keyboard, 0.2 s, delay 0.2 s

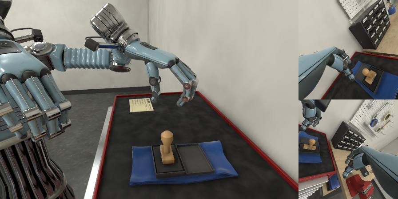R -184 151 266, 0 100 0, 78 0 -63, 39, tips 16 62 127, 25 117 127, 7 118 127, -11 118 122, -28 120 107. L 42 166 404, 3 100 -1, -92 4 39, 53, tips 16 -54 128, 25 -123 128, 6 -123 128, -11 -124 123, -27 -127 106. Camera 1305, -1 39 92, 100 2 0

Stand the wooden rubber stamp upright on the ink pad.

L> d1 r9 w26 j1 x1
